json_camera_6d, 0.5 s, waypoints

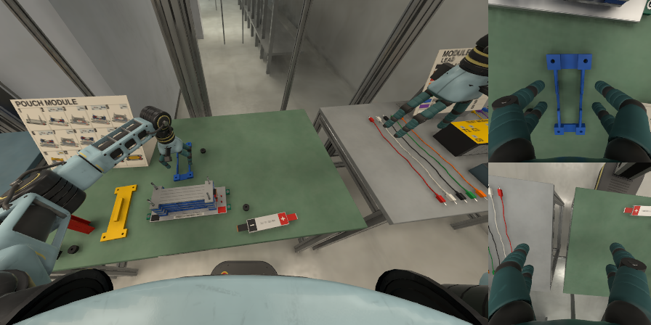R 440 -99 415, 0 58 82, -97 20 -14, 112, tips 19 -66 131, 19 66 131, -19 66 131, -19 -66 131. L -275 -8 689, 0 58 81, -98 17 -12, 71, tips 19 44 131, 19 -44 131, -19 -43 132, -19 44 131. Base. Head 0 54. Camera 621, 0 -58 -82
{"right": {"position": [0.440, -0.099, 0.415], "rotation": [0.247, 0.790, -0.561, -0.969, 0.202, -0.141], "gripper": 0.112, "thumb": [0.019, -0.066, 0.131], "index": [0.019, 0.066, 0.131], "middle": [-0.019, 0.066, 0.131], "ring": [-0.019, -0.066, 0.131]}, "left": {"position": [-0.275, -0.008, 0.689], "rotation": [0.210, 0.793, -0.572, -0.978, 0.173, -0.120], "gripper": 0.071, "thumb": [0.019, 0.044, 0.131], "index": [0.019, -0.044, 0.131], "middle": [-0.019, -0.043, 0.132], "ring": [-0.019, 0.044, 0.131]}, "base": [0.000, 0.000, 0.000], "head": [0.002, 0.950]}

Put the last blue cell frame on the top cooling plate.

{"right": {"position": [0.440, -0.099, 0.415], "rotation": [0.247, 0.790, -0.561, -0.969, 0.203, -0.141], "gripper": 0.112, "thumb": [0.019, -0.066, 0.131], "index": [0.019, 0.066, 0.131], "middle": [-0.019, 0.066, 0.131], "ring": [-0.019, -0.066, 0.131]}, "left": {"position": [-0.275, 0.021, 0.729], "rotation": [0.226, 0.793, -0.566, -0.974, 0.185, -0.131], "gripper": 0.071, "thumb": [0.019, 0.044, 0.131], "index": [0.019, -0.044, 0.131], "middle": [-0.019, -0.044, 0.132], "ring": [-0.019, 0.045, 0.131]}, "base": [0.000, 0.000, 0.000], "head": [0.002, 0.950]}
